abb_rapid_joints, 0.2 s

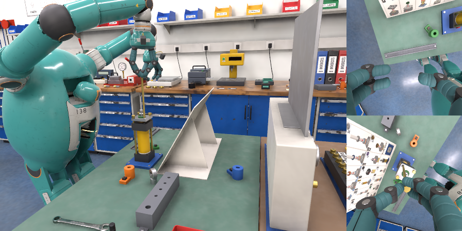R joints 117 39 -72 79 115 -103 -141, 436 -24 373, -7 -1 -100, -86 -50 6, 0, tips 0 -8 145, 12 5 146, -12 13 147. L joints 122 92 -94 126 -63 88 -49, 331 277 306, 0 0 -100, -25 -97 0, 41, tips 0 30 129, 12 -28 130, -12 -28 130. Torso joints 484. Base. Camera 850 -850 457, -33 91 -26, 94 33 -4
T_ROB_R: MoveAbsJ [117.0,39.2,-72.2,79.1,115.3,-103.4,-141.1], vmax, fine, tool0;
T_ROB_R: g_MoveTo 0.1;
T_ROB_R: Set_thumb [0.0,-8.4,145.1];
T_ROB_R: Set_index [11.5,4.6,145.7];
T_ROB_R: Set_middle [-11.5,13.0,146.8];
T_ROB_L: MoveAbsJ [121.9,92.3,-94.0,125.7,-63.3,88.3,-49.1], vmax, fine, tool0;
T_ROB_L: g_MoveTo 40.9;
T_ROB_L: Set_thumb [0.0,29.6,129.1];
T_ROB_L: Set_index [11.5,-28.3,130.5];
T_ROB_L: Set_middle [-11.5,-28.4,130.3];
Set_torso [483.7];
Set_base [0.0,0.0,0.0];

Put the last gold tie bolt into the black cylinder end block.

T_ROB_R: MoveAbsJ [116.6,39.1,-72.3,79.3,114.9,-103.1,-141.2], vmax, fine, tool0;
T_ROB_R: g_MoveTo 0.0;
T_ROB_R: Set_thumb [0.0,1.0,141.1];
T_ROB_R: Set_index [11.5,3.3,145.3];
T_ROB_R: Set_middle [-11.5,-0.9,140.9];
T_ROB_L: g_MoveTo 41.3;
T_ROB_L: Set_thumb [0.0,29.5,129.1];
T_ROB_L: Set_index [11.5,-28.4,130.4];
T_ROB_L: Set_middle [-11.5,-28.5,130.3];
